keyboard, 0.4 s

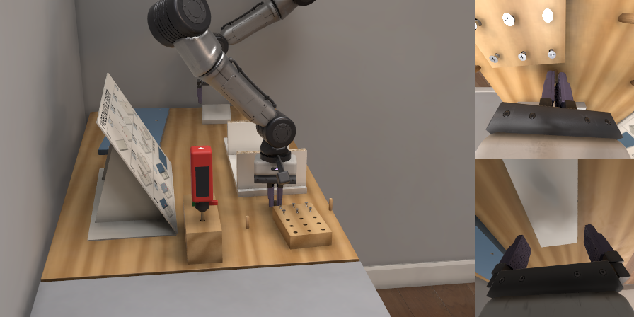R -77 628 2197, -1 100 0, 100 1 4, 94. L 79 668 1484, 0 100 0, -100 0 7, 6. Base. Camera 1477, 0 36 93, 100 1 0

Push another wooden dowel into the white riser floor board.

L> d1 r57 w21 e3 x6
